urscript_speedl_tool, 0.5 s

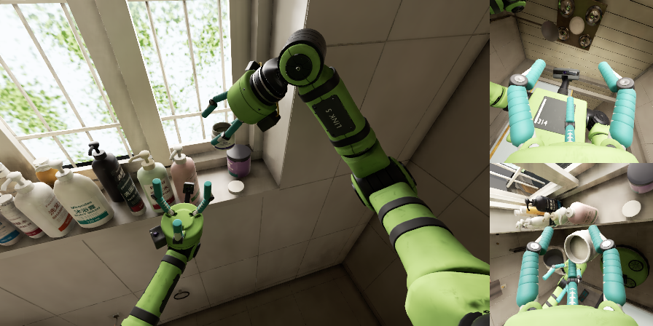R -61 249 413, -64 70 31, 69 36 63, 63. L -109 280 239, 19 -97 -13, -89 -22 40, 88. Camera 550, 0 65 76, 100 0 0

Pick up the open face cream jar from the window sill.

speedl(in_tool([-0.093, -0.195, -0.048, -0.02, 0.01, 0.02]), a=5) # right
rq_move(135) # right
speedl(in_tool([0.030, 0.001, -0.024, -0.31, 0.06, -0.05]), a=5) # left
rq_move(35) # left
